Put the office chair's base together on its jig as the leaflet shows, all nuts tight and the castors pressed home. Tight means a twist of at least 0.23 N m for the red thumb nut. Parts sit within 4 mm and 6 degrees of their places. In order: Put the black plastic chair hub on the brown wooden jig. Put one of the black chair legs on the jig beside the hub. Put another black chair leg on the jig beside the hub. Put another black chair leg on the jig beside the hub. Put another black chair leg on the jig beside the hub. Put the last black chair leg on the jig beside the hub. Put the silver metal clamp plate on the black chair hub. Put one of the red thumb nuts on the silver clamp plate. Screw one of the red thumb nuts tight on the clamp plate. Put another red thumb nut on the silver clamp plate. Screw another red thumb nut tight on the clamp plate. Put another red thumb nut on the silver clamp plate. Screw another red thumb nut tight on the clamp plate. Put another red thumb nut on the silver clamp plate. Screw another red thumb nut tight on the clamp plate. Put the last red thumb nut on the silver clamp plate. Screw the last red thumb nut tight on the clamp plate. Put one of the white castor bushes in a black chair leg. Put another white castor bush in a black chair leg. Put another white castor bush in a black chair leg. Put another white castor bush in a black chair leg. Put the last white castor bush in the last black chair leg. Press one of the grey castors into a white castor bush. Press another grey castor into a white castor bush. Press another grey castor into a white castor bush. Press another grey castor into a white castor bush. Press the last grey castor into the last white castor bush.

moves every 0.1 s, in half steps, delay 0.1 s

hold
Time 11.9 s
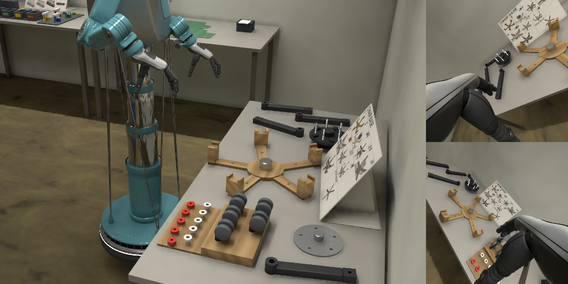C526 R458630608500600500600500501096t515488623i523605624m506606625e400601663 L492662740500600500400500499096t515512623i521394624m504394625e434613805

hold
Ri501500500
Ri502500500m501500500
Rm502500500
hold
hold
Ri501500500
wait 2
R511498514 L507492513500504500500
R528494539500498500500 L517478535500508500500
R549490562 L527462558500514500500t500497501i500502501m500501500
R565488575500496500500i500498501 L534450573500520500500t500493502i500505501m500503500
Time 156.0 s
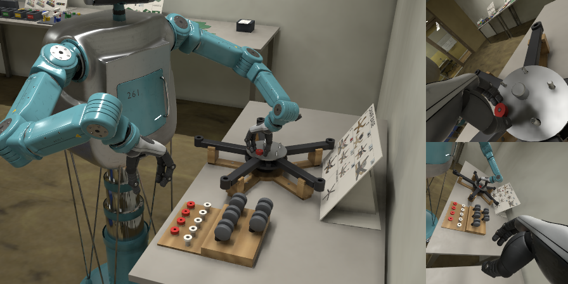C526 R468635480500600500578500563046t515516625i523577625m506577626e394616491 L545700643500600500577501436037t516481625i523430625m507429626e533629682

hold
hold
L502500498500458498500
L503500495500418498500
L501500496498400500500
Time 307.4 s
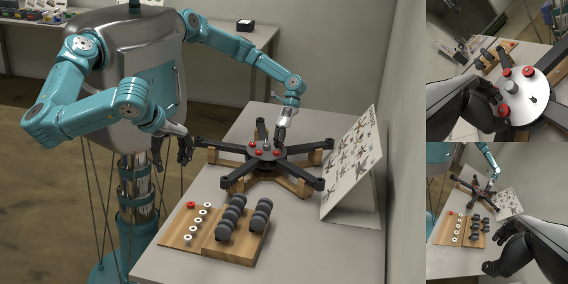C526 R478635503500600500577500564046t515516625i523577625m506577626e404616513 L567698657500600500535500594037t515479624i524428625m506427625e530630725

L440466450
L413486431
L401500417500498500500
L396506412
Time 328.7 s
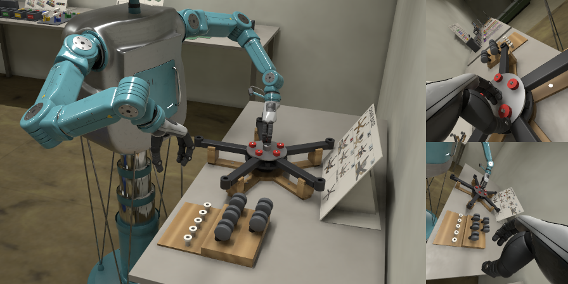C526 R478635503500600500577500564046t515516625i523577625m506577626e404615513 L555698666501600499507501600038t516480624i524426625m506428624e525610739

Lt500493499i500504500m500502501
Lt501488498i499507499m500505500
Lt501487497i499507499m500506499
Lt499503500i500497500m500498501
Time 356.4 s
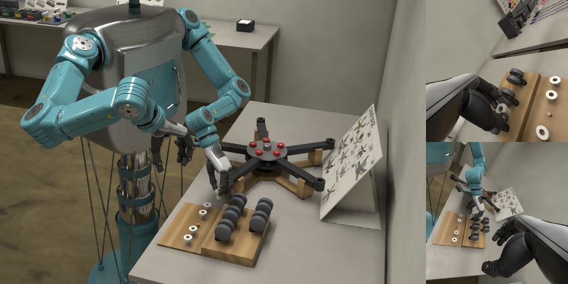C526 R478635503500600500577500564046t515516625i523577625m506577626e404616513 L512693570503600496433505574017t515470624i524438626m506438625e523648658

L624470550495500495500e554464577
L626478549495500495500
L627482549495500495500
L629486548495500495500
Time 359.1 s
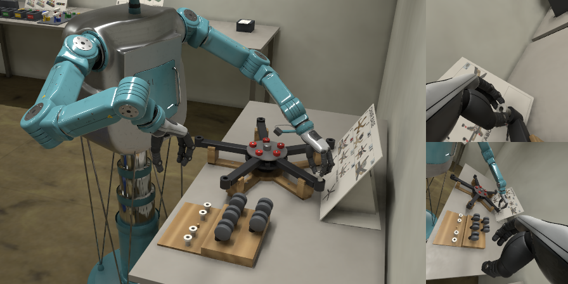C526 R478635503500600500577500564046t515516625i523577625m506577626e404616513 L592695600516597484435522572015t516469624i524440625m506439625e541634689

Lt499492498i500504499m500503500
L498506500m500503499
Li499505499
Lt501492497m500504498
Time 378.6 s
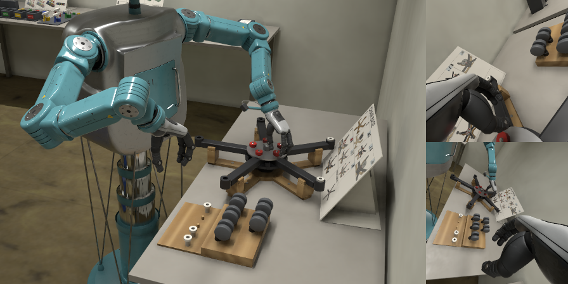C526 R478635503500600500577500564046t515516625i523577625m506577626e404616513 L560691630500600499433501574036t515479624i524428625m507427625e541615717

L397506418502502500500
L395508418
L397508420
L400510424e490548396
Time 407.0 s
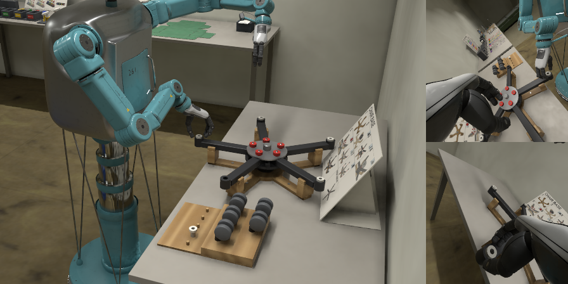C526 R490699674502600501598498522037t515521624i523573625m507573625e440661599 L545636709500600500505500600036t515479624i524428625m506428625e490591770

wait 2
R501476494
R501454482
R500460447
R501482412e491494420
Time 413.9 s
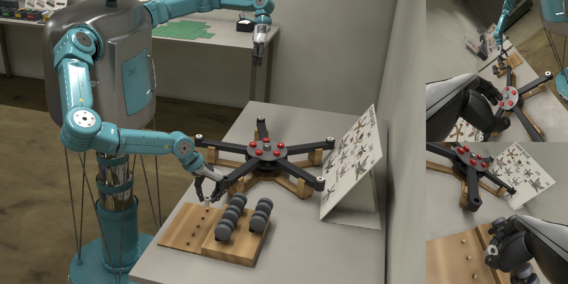C526 R502701571490600500597510521018t515529625i523563625m507561625e419631538 L545636709500600500505500600036t515479624i524428625m506428625e490591770

R556460601501500516500i500497499e595500551
R548472593500500512500
R536494572500500508500t500508498
R526510552501500506500
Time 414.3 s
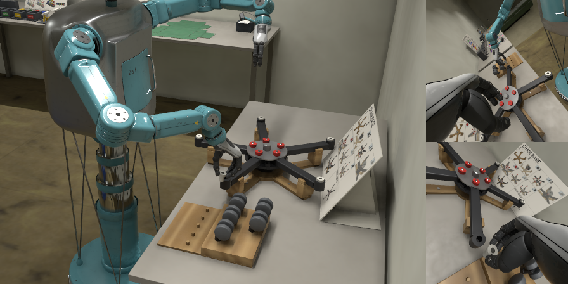C526 R513692592479598501596521521018t516529624i524563625m507561625e439632548 L545636709500600500505500600036t515479624i524428625m506428625e490591770

R514514528
R504506509500500500500
hold
hold
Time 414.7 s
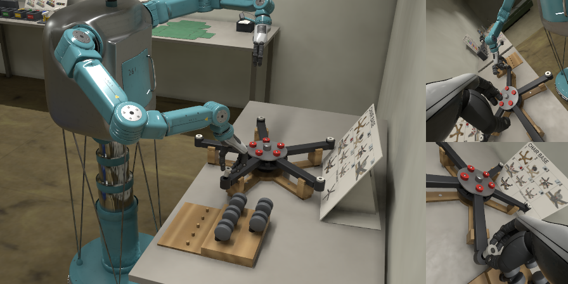C526 R517694599476597501595523521018t515529624i524563625m507561625e445633554 L545636709500600500505500600036t515479624i524428625m506428625e490591770

R500500500
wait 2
R498504498502500502500
R497508496504500501500
R497508494504502501500
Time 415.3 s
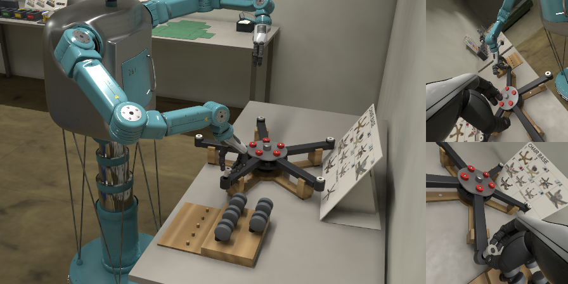C526 R517694599476597502595523521018t515529624i524563625m507561625e444634554 L545636709500600500505500600036t515479624i524428625m506428625e490591770

R499506496
R500504500
R500504502
R502504500
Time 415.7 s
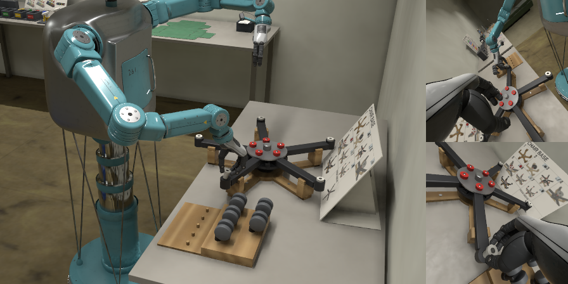C526 R516695599475597504595524521018t515529624i524563625m507561625e444634554 L545636709500600500505500600036t515479624i524428625m506428625e490591770

R502504500
R502506500
R500506500
Ri499497499
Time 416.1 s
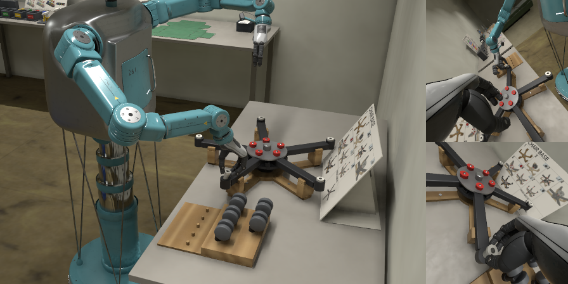C526 R517696599475597504595524521015t515531624i524562625m507560625e444635554 L545636709500600500505500600036t515479624i524428625m506428625e490591770

hold
hold
hold
hold
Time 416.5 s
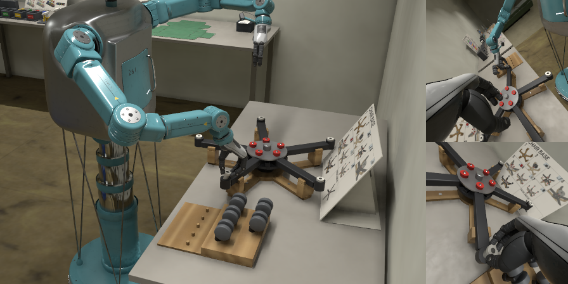C526 R516697599475597504595524521017t515530624i524563625m507560625e444635554 L545636709500600500505500600036t515479624i524428625m506428625e490591770

R500500498
hold
hold
Rt501509498i499496499
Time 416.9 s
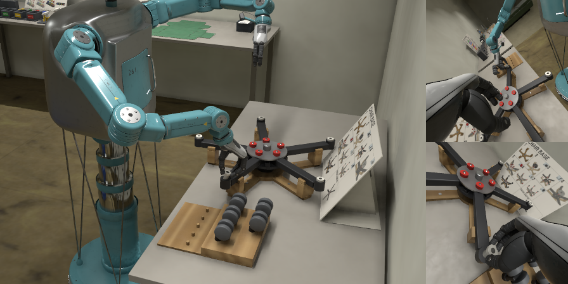C526 R516697599475597504595524521017t515530624i524563625m507561625e444635554 L545636709500600500505500600036t515479624i524428625m506428625e490591770

hold
R500500500500500498500
R498500500498500492500
R494502501497500486500
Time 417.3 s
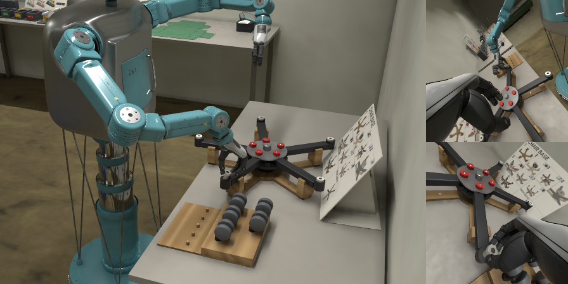C526 R516697599476597504595523521017t516530624i524563625m507561625e443635554 L545636709500600500505500600036t515479624i524428625m506428625e490591770

R492502502499500482500
R492504502499500482500
R494506501499500482500
R494508501499500482500
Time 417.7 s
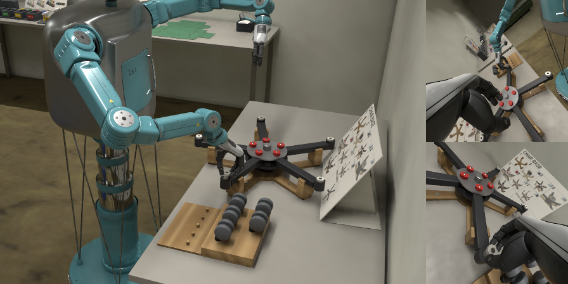C526 R516697599487599502597512520017t516530624i524563625m507561625e439637552 L545636709500600500505500600036t515479624i524428625m506428625e490591770

R494510501499500484500
R494510499498500488500
R496508501498500492500
Rt500506498m500497499
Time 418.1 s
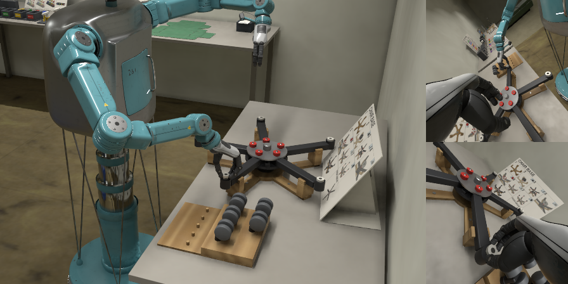C526 R515699599498600501598501520017t516530624i524563625m507561625e434639550 L545636709500600500505500600036t515479624i524428625m506428625e490591770

R500504500t500501500i500499500m500499500
R500502500t500496501i500502501m500502501
Rt500496501i500503501m500503501
Rt500496500i500504500m500504500
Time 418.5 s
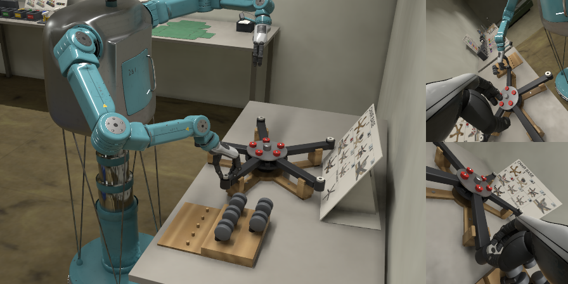C526 R515700599500600501598500520014t516531624i523562625m507559625e433640550 L545636709500600500505500600036t515479624i524428625m506428625e490591770

Rt500496500i500504500m500504500
Rt500494500i500506500m500508500
Rt500494500i500506500m500509500
hold
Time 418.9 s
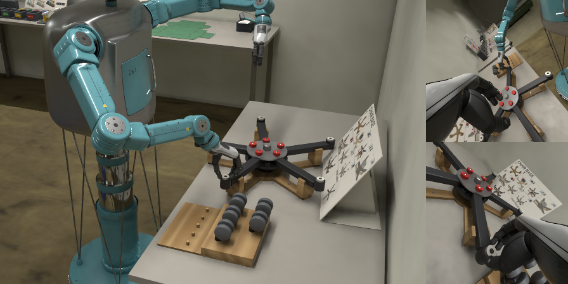C526 R515700599500600501598500520025t516526624i523567625m507565625e433640550 L545636709500600500505500600036t515479624i524428625m506428625e490591770

hold
hold
hold
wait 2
R501482482500508500500
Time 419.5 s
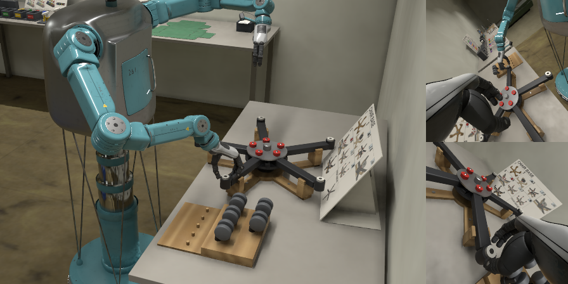C526 R515700599500600501598500520035t515522624i523572625m507572625e433640550 L545636709500600500505500600036t515479624i524428625m506428625e490591770

R501466461500522500500t500497500i500503500m500503500
R500464437500546500500e486486482
R497472423500568502500t500497500
R498476417498582500500t500496500i500504500m500504500
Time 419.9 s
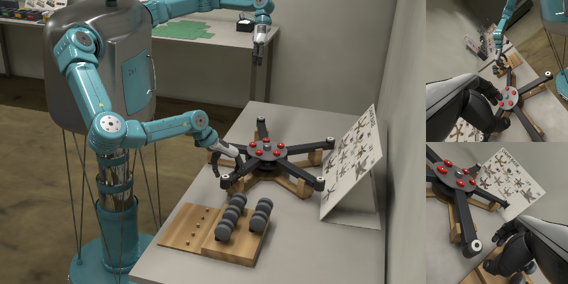C526 R515694589500600501600500497040t515520624i523574625m507574625e431638548 L545636709500600500505500600036t515479624i524428625m506428625e490590770

R499484419498586500500i500503500m500503500
R499488421498588500500t500495500i500505500m500505500
R501492422498588500500t500497500i500502500m500502500e522508520
R499492423498588500500t500495500i500505500m500505500e528506521
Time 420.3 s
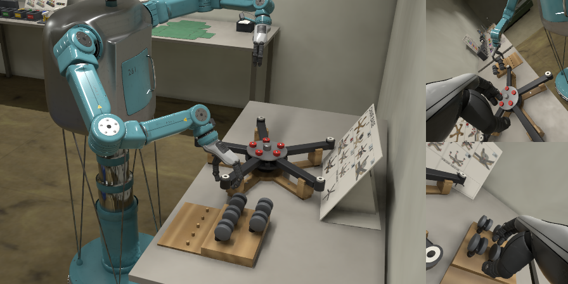C526 R514690572500600501579501439049t515515624i523579625m507579625e430640549 L545636709500600500505500600036t515479624i524428625m506428625e490590770

R497492423498588500500e533504524
R495496422498588502500
R494498418498586502500
R496500415498584500500
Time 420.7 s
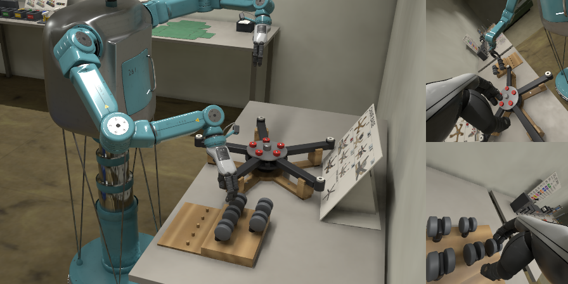C526 R514689555500600501527501404056t515512624i523582625m507583625e437641553 L545636709500600500505500600036t515479624i524428625m506428625e490591770

R499502419498580500500
R501516433498564500500
R501526453500544500500
R499522476500522500500
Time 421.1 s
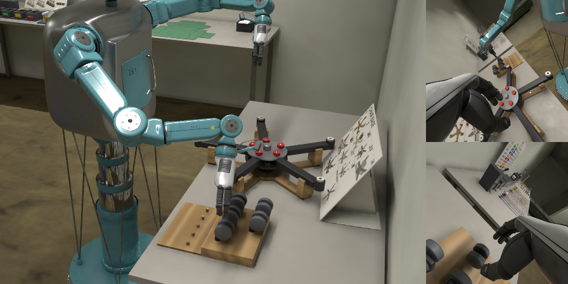C526 R513691540500600500475500403056t515511624i523583625m507583625e445639560 L545636709500600500505500600036t515479624i524428625m506428625e490591770

L500500500
hold
R502500500498500500500
hold
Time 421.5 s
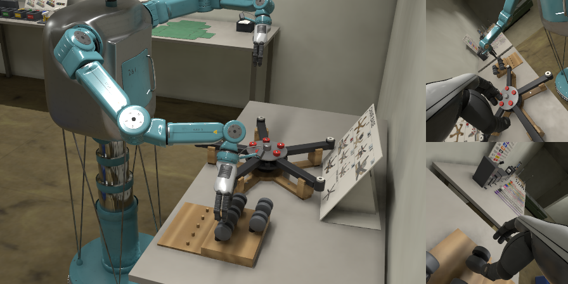C526 R513693538500600500470500405056t515511624i523583625m507583625e448638562 L545636709500600500505500600036t515479624i524428625m506428625e490591770

hold
R499522504
R497544505
R497558505502500500500
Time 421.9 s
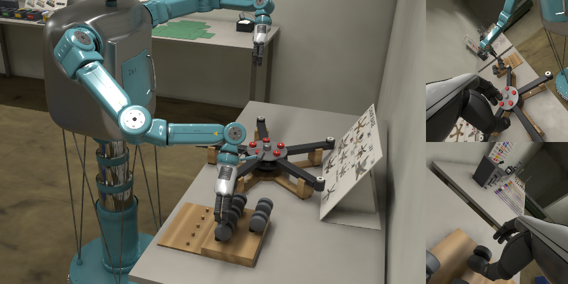C526 R513696538500600500469500405056t515511624i523583625m507583625e448639563 L545636709500600500505500600036t515479624i524428625m506428625e490591770

R499556504
R498546502
R500534500
R500520500
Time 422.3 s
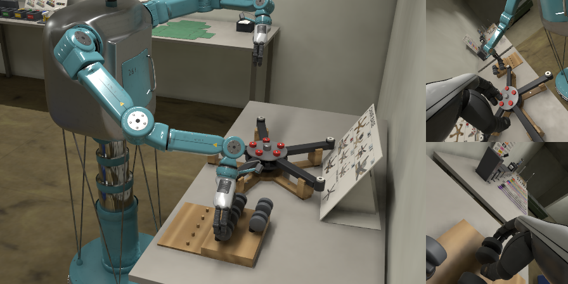C526 R513705539500600501469501405056t515511624i523583625m507583625e449641567 L545636709500600500505500600036t515479624i524428625m506428625e490591770

hold
hold
Rt500504500i500497500m500497500
Rt500507500i500495500m500495500
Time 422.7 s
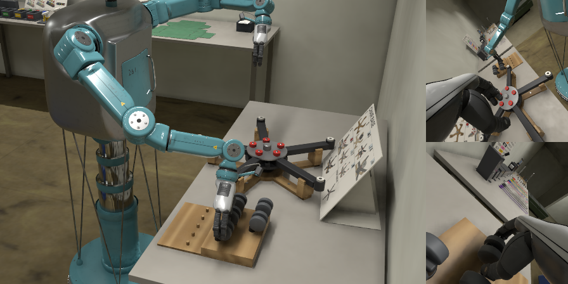C526 R513708539500600500469500405056t515511624i523583625m507583625e450642568 L545636709500600500505500600036t515479624i524428625m506428625e490591770

hold
Ri500495500m500495500
Rt500504500i500495500m500495500
Rt500498500i501500500m500495500
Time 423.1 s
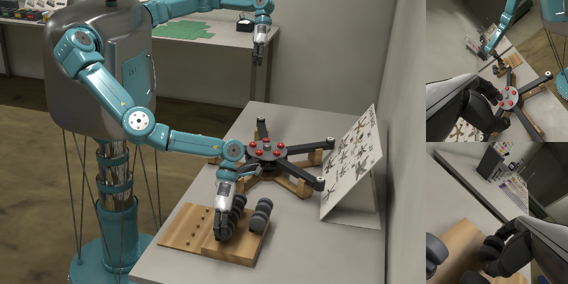C526 R513708539500600500469500405045t515517624i523577625m507577625e450642568 L545636709500600500505500600036t515479624i524428625m506428625e490591770

Rt500506499i500498499m500498499
Rt501515497i499495499m499495498
Rt502522496i499491499m499492498
R500500500
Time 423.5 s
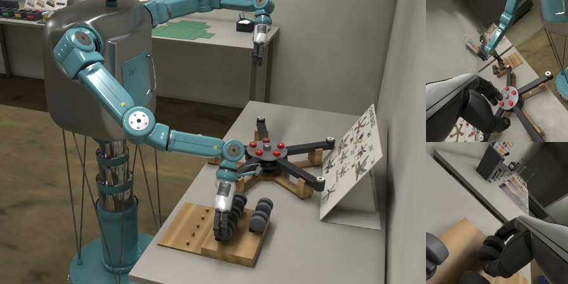C526 R513708539500600500469500405043t515518624i524576625m507576625e449642568 L545636709500600500505500600036t515479624i524428625m506428625e490591770

Rt501520496i499489498m500490497
Ri499488498m500489497
hold
R500496500
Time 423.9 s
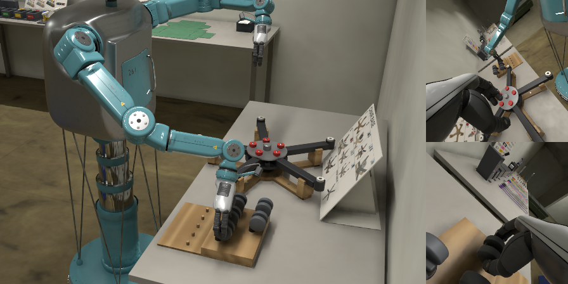C526 R513708539500600501469501405042t515519624i523576625m506576625e450642568 L545636709500600500505500600036t515479624i524428625m506428625e490591770

R500472500e495492483
R500446502500498500500e488488470
R498428521500486500500
R493422546500470502500
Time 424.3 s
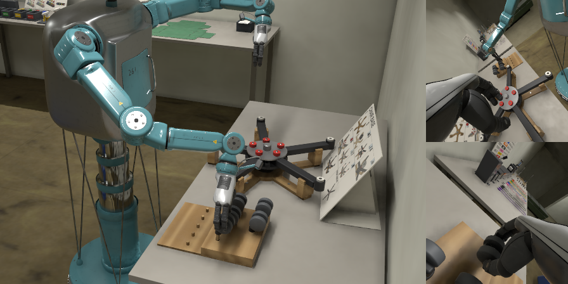C526 R513702539500600500470500405042t515519624i523576625m506576625e448641565 L545636709500600500505500600036t515479624i524428625m506428625e490591770

R486430578500452502500
R482444605500438502500
R476458621500428502500e465508476
R474466627503420504500e473502479
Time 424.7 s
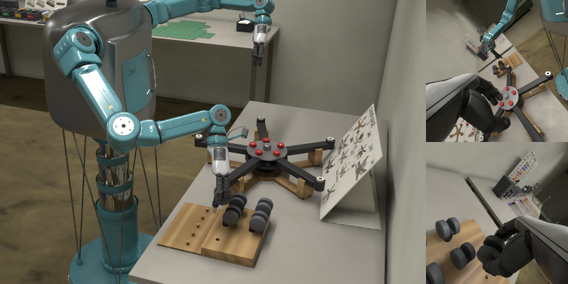C526 R510687557500600500508500400042t515519624i523576625m506576625e440642558 L545636709500600500505500600036t515479624i524428625m506428625e490591770

R474472629503414504500e481500485
R478478628503412504500e488498490
R477480623503410504500e492494491
R476480621505410503500e496494491
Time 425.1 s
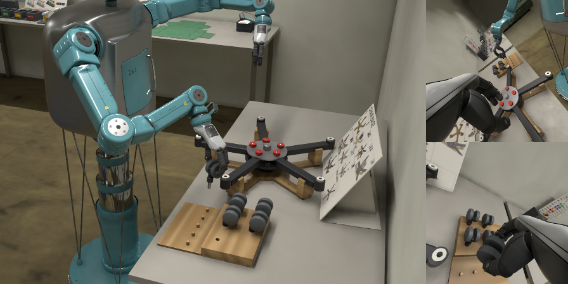C526 R504681584498600500565501424042t515519624i523576625m506576625e436642554 L545636709500600500505500600036t515479624i524428625m506428625e490591770

R478484620505410503500e503494495
R480490620505410503500e510494500
R480490620506410501500e515492503
R480490618506410501500e522490508
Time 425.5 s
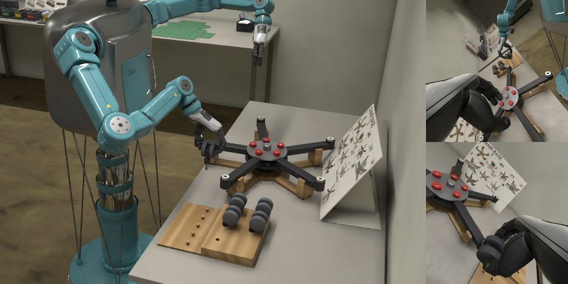C526 R500678609496600500598504479042t515519624i523576625m506576625e436641553 L545636709500600500505500600036t515479624i524428625m506428625e490591770

R478492620506410501500e530490517
R477492625507410503500
R476494631507410503500
R477496635506412501500
